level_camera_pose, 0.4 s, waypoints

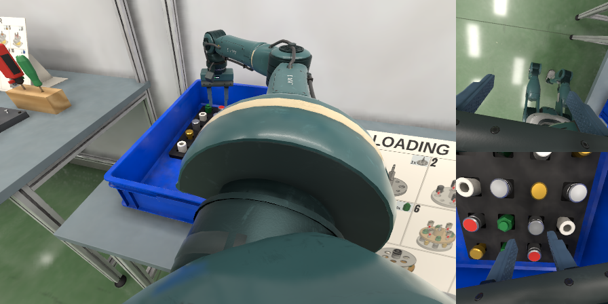R -37 371 695, 1 100 2, -100 1 -1, 46. L -376 68 -194, 0 100 0, 31 0 95, 110. Base. Head -72 42. Camera 475, 0 67 74, 100 0 0
R491593424501600502400501499046 L406517202500600500531500595110 B500500500 E500500

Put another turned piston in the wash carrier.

R489607424501600500400501493046 E501500
